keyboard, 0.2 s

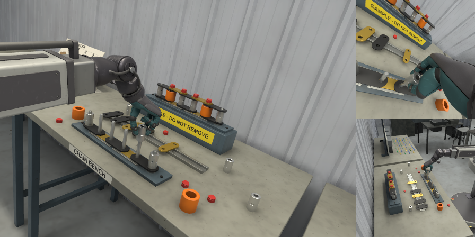R -45 340 740, 0 100 0, 81 0 59, 21, tips 15 27 122, 24 63 123, 6 62 123, -8 28 65, -17 31 56. Base. Camera 1311, 7 35 94, 98 -21 0

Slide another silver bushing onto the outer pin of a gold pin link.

> f18 x15
